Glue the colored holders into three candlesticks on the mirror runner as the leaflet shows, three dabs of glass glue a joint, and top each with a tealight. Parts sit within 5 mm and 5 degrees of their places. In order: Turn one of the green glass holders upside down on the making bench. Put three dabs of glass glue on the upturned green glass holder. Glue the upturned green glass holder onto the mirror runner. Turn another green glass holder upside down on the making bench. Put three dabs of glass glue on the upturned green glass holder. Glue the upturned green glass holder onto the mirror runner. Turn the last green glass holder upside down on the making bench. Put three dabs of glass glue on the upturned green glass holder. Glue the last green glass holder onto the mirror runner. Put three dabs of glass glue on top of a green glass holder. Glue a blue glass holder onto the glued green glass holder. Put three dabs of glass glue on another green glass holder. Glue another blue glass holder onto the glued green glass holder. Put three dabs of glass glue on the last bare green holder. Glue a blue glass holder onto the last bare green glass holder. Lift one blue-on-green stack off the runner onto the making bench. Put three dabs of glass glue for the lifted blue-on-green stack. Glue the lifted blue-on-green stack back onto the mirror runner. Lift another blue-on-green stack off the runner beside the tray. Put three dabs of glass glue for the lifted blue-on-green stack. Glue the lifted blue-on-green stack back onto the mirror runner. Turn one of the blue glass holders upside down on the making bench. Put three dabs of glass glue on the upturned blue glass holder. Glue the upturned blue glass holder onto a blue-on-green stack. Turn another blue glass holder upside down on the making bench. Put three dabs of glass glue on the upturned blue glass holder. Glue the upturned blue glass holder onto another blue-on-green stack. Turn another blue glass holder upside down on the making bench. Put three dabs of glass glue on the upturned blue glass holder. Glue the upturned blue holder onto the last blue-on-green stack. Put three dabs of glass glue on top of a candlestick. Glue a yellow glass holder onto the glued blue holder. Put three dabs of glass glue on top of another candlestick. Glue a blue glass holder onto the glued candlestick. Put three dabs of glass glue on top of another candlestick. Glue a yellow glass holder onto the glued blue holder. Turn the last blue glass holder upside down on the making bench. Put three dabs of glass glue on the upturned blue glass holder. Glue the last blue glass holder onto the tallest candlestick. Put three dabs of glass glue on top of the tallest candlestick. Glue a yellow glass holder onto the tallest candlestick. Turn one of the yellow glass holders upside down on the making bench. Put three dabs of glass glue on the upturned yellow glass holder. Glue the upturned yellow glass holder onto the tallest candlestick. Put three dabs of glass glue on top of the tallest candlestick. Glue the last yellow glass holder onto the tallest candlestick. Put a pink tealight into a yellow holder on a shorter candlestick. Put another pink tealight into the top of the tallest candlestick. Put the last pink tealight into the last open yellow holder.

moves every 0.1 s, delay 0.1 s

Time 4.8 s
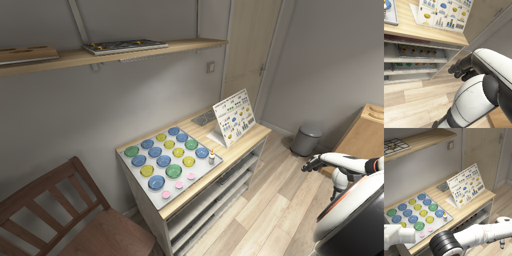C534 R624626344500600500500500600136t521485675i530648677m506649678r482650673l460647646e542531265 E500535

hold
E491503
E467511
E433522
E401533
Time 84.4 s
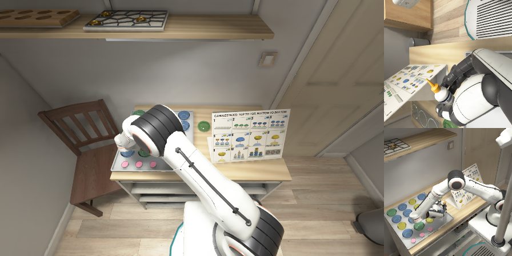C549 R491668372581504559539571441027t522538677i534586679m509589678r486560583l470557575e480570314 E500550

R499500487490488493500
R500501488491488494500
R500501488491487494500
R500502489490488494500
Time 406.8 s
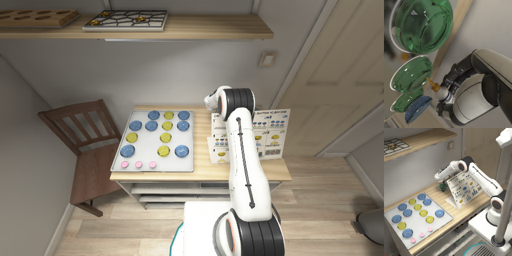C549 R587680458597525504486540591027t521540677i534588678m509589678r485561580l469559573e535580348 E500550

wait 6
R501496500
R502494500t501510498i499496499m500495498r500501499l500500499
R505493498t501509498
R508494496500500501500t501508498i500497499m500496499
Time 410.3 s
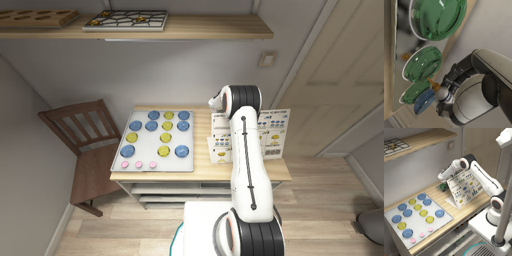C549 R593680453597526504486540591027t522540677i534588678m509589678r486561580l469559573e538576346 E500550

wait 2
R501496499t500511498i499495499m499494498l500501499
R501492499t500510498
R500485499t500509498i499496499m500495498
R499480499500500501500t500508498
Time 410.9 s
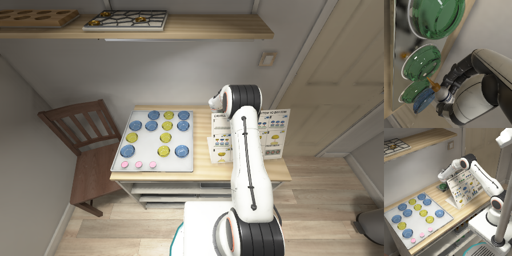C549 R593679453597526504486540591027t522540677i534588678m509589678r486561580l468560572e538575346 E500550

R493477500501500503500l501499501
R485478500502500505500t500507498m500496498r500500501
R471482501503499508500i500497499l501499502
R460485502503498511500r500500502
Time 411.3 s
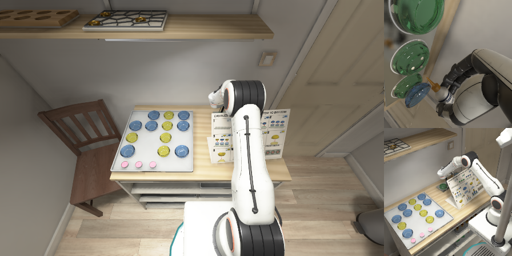C549 R589670453595530505484538591027t522539677i534588678m509589678r486561580l469559573e537568342 E500550

R452488500503498512500t500507499
R450491498502497511500m499496499r500499501l501500501
R449492495500495509500
R450492491499494507500
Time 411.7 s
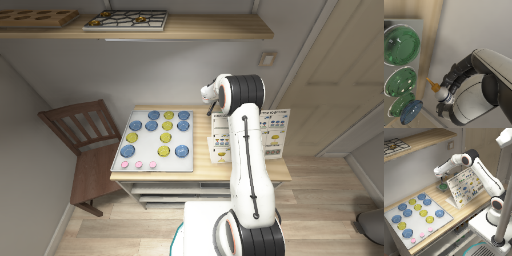C549 R569666454589544510474531592028t522539677i534588678m509589678r486560582l469559574e532561337 E500550

R451493487497492504500
R453495483495490501500
R457499480493489497500
R462501478492489494500r499500501l500499501
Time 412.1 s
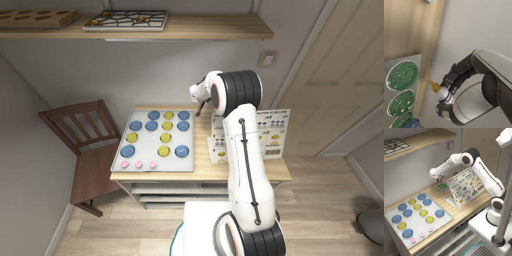C549 R547664450584550520461532586028t522539677i534588678m508589678r486560582l469559574e526555330 E500550

R468501478491489492500
R473500479491489490500
R478502478492488489500
R482502479492489489500
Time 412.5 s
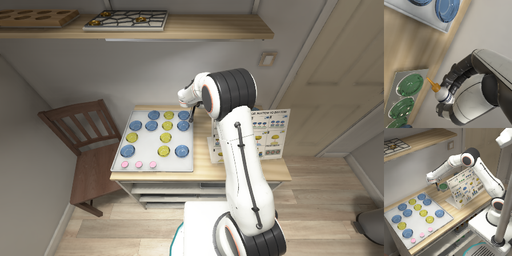C549 R532664441586543529452547574028t522539677i534588678m508589678r485560583l469558575e520552325 E500550

R486502479492489489500
R486502481493489488500
R488501481493490488500
R489501483493490488500
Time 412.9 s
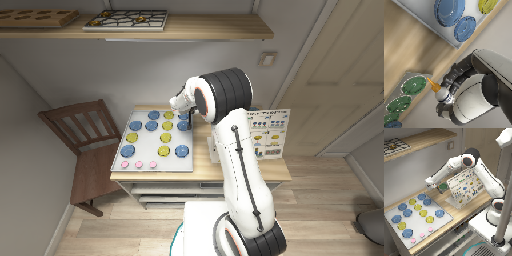C549 R524664433586531541449563558028t522539677i534588678m508589678r485560583l469558575e516550322 E500550

R491500483493490488500
R491500483493490487500
R491500483493490487500
R492501483494491487500
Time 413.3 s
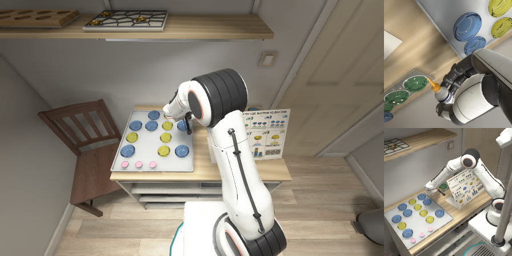C549 R519664427583520552455578543028t522539677i534588678m508589678r485560583l469558575e513549319 E500550

R492500483494490487500
R492500483494490487500
R492499485494490487500
R493499486494491487500
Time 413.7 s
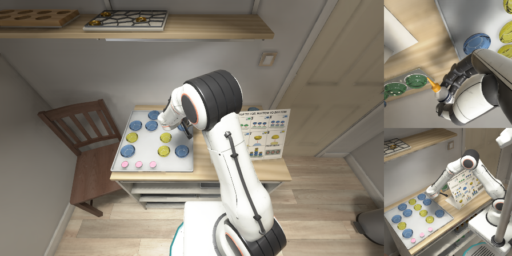C549 R515664421577509563466589529028t522539677i534588678m508589678r485560583l469558575e510548316 E500550

R493498486494491487500
R494499485494491487500
R493499487495491487500
R494499487495490487500
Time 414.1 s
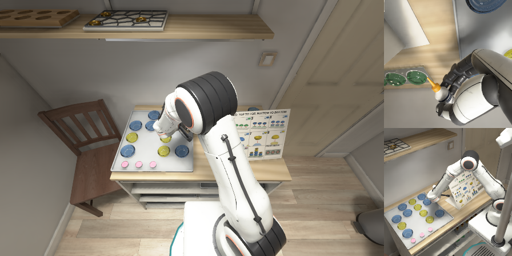C549 R510663415567501574481597516028t522539677i534588678m508589678r485560583l469558575e507548314 E500550

R493499487494490487500
R494498485494491486500
R494498486495491486500
R494498486495491486500
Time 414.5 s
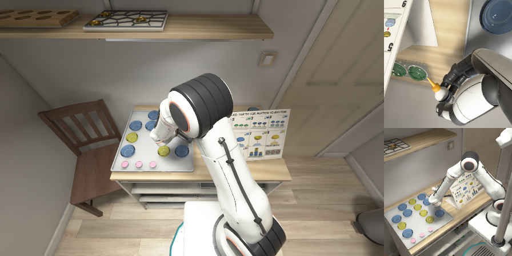C549 R506663410555496584500600506028t522539677i534588678m508589678r485560583l469558575e504547312 E500550

R493498488495491486500
R493499487495491486500
R493499487496491486500
R494499487496491486500
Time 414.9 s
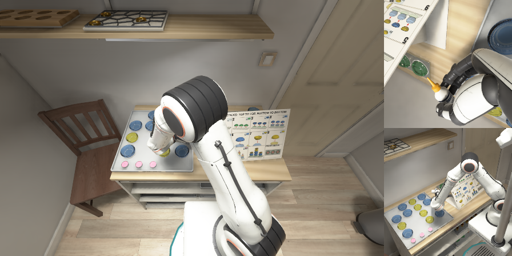C549 R502663405540492591521598499028t521539677i534588678m508589678r485560583l469558575e502547309 E500550

R494499487495491486500
R495499488495492486500
R494499487495492486500
R493499487496492486500
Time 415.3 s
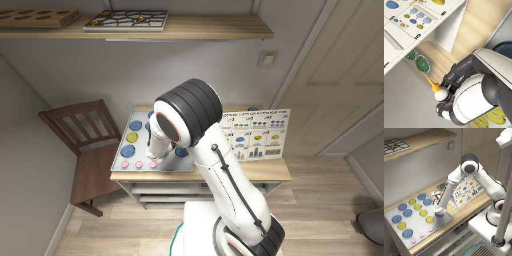C549 R498663400525493597542591496028t521539677i534588678m508589678r485560583l469558575e499548307 E500550

R493499486496491485500
R494499487496492485500
R494499487496492486500
R494500487496492486500
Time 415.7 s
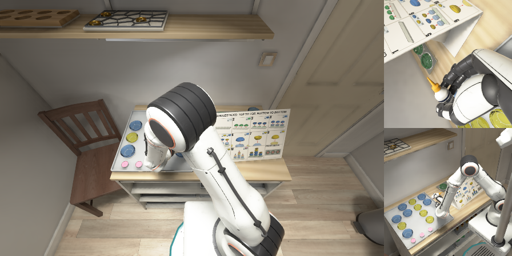C549 R494663395511496599561579497028t521539677i534588678m508589678r485560583l469558575e496548305 E500550

R494499487496493485500
R495500487496493485500
R494500486496493485500
R495501486496494485500
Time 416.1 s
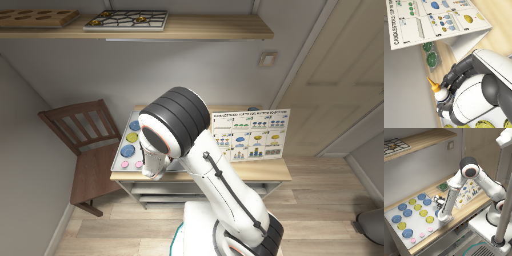C549 R491663389498502600578563500028t521539677i534588678m508589678r485560583l469558575e493549302 E500550

R495501486496494484500
R495501486496494484500
R495501485496494484500
R496502483495495484500
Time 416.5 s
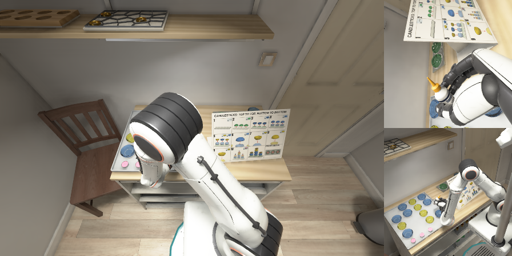C549 R487664383490511599590542504028t521539677i534588678m508589678r485560583l469558575e490550300 E500550

R497503482495497484500
R497504482495498484500
R498506480495500485500
R499509477494503486500
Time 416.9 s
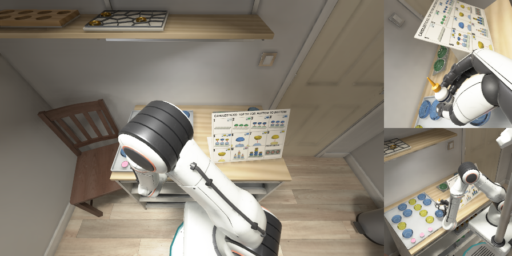C549 R486667375488522597598519507028t521539677i534588678m508589678r485560583l469558575e486551296 E500550

R499512474493507488500
R499515472493510491500
R499518472493511495500
R499520475494512498500
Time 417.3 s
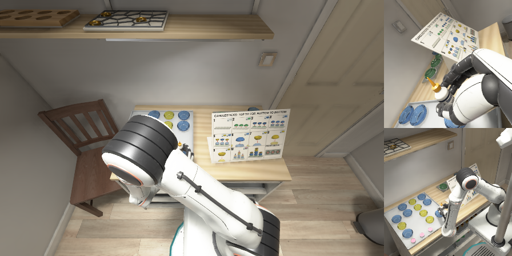C549 R486672364502533594600501497028t521539677i534588678m508589678r485560583l469558575e479556292 E500550

R499520481495510499500
R498520488497506500500
R499519495498503501500
R500517499499501501500
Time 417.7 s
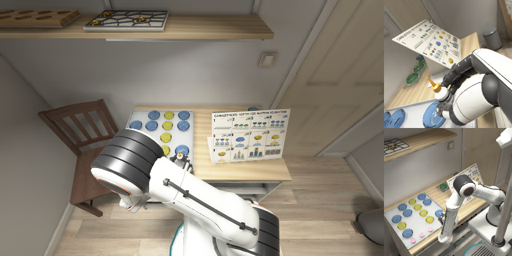C549 R485681355516539591599497483028t521539677i534588678m508589678r485560583l469558575e472563291 E500550

R501515501
R501513501
R501509501
R501505501
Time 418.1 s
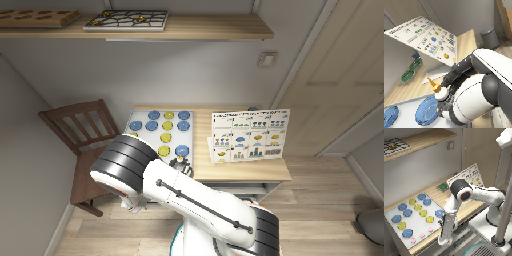C549 R485688355517540590598498482028t521539677i534588678m508589678r485560583l469558575e469569292 E500550

hold
hold
hold
hold
hold
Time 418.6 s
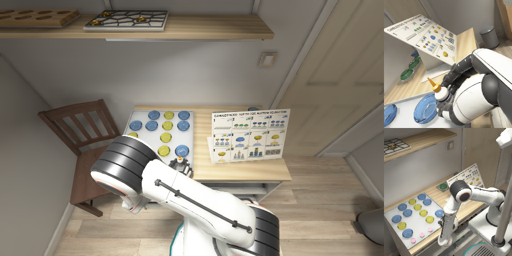C549 R485690355517540590598498483028t521539677i534588678m508589678r485560583l469558575e468570292 E500550

R502500500
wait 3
R501500500
R501501500
R501502500
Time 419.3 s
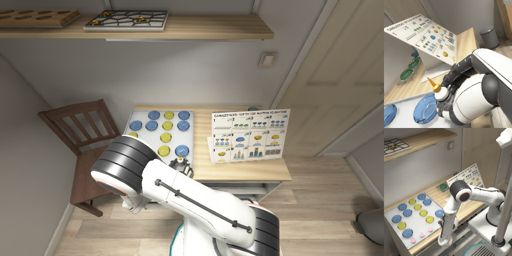C549 R486690355517540590598498483028t521539677i534588678m508589678r485560583l469558575e468570292 E500550

R501502500
R501502501
R501502501
R501502500
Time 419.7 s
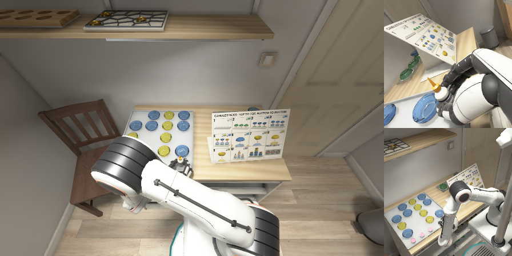C549 R486691355517540590598498483028t521539677i534588678m508589678r485560583l469558575e468571293 E500550

R501499500
hold
hold
R501500499
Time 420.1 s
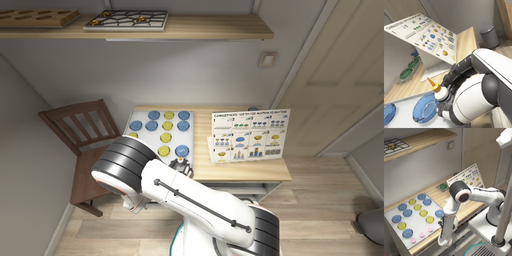C549 R486691356517540590598498483028t522539677i534588678m508589678r485560583l469558575e468571293 E500550

hold
hold
Rt500506498m501497499
Rt500503500i500499500m500499500
Rt500499500i500501500m499500500
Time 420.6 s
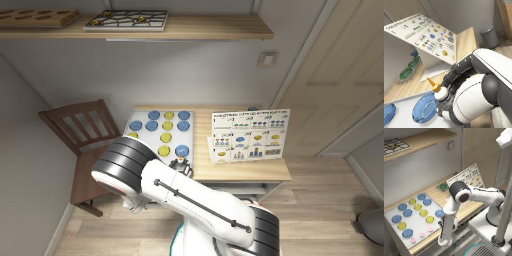C549 R486692355517540590598498483028t522539677i534588678m509589678r485560583l469558575e468571293 E500550

Rt500499500m499501500
Rt500498500i500502500m500502500
Rt500498500i500503500m500503500
Rt500496500i500505500m500505500
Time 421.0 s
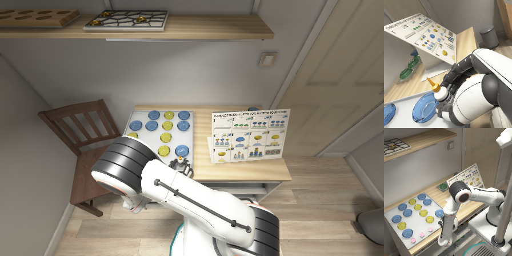C549 R486692355517540590598498483032t522537677i534590678m508591678r485560583l469558575e468571293 E500550

Rt500492500i500511500m500510500r500498504l501498503
Rt500488500i500515500m501514500r501497505l501498506
Rt500489500i500514500m501514500r501497505
Rt500494500r500498504l501500505
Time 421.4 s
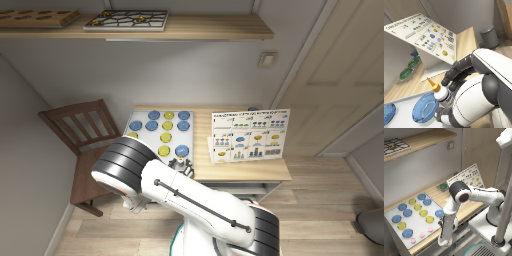C549 R486692355517540590598498483055t522527677i534604678m509604678r486557588l470556580e468571293 E500550

Rr500500503
Rr500500503l500500503
Ri499500500r500501502
Rr500501502l500500501
hold
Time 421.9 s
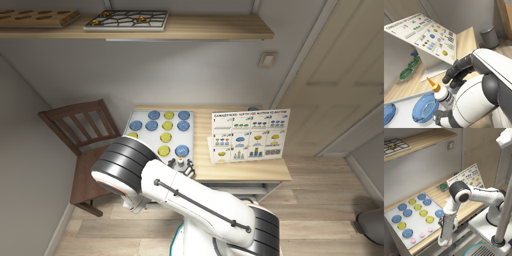C549 R486692355517540590598498483065t522523677i534609678m509610678r486556592l470555585e468571293 E500550

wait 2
R500497497t500497500i500504500m500503500
R499494493t500491500i500509500m500509500
R499490487t500486500i500514500m500514500
R498487483t500487500i500512500m500512500
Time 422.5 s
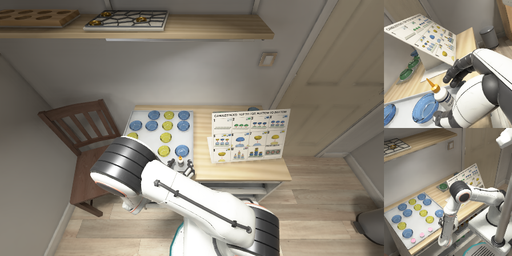C549 R485690354517540590598498482072t521520677i533614678m509614678r486557593l470556585e468570292 E500550

R497484480500501501500
R496484480501502502500
R497487484503504504500
R497490489506506506500
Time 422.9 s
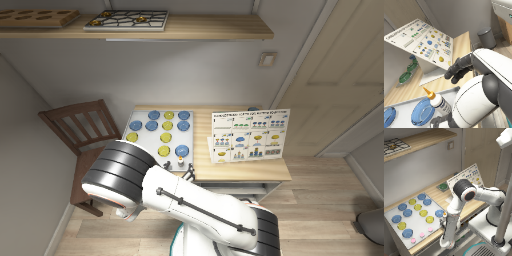C549 R484684346517540590598499481097t521507677i533625678m509625678r486557593l470556585e470565285 E500550

R496492494508508508500
R496493498509509510500
R496494500509509511500
R496495500509510511500
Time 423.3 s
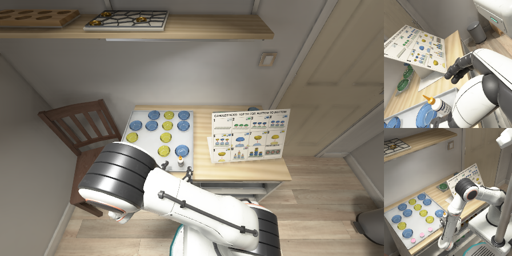C549 R482680343523532592595513472097t521507677i533625678m509625678r486557593l470556585e471563284 E500550

R495495499509510511500
R495495499509510511500
R495495498509510511500
R495495498509510510500
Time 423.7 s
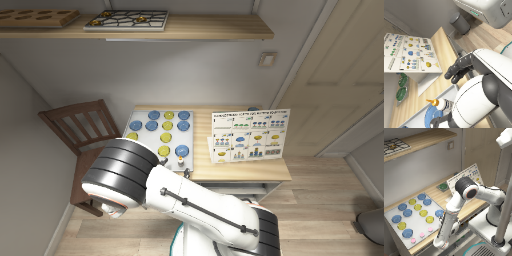C549 R480678342532524592586533461097t521507677i533625678m509625678r486557593l470556585e472562285 E500550

R495495498509511510500
R495495499509511510500
R495496499509510510500
R495496499509510509500
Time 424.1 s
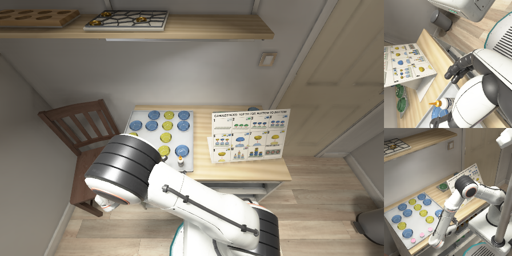C549 R478675341544517588572552454097t521507677i533625678m509625678r486557593l470556585e473561287 E500550

R494496498509511509500
R493496498508512509500
R492496498508512509500
R492496499509512508500
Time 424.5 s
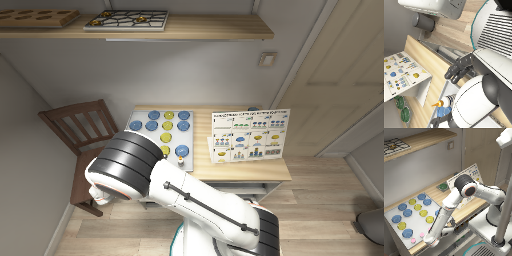C549 R476673340557512581556567451097t521507677i533625678m509625678r486557593l470556585e473561289 E500550

R492496499509512508500
R492496499509512508500
R492496499509512508500
R492497499508513508500
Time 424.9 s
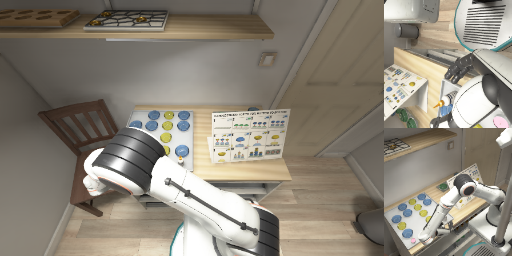C549 R472672339570510571538580452097t521507677i533625678m509625678r486557593l470556585e474561291 E500550

R491497500508513507500
R490497500508513507500
R489497501508513507500
R489497501508514507500
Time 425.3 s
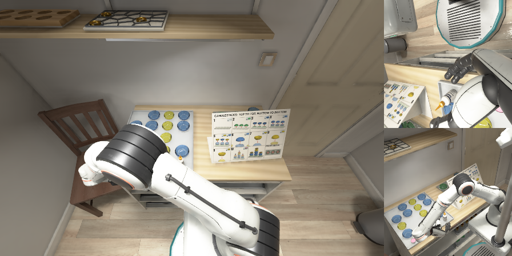C549 R468671338582510557519588457097t521507677i533625678m509625678r486557593l470556585e474562293 E500550

R489497501508514507500
R489496502508513506500
R488496502507513506500
R487497503507514506500
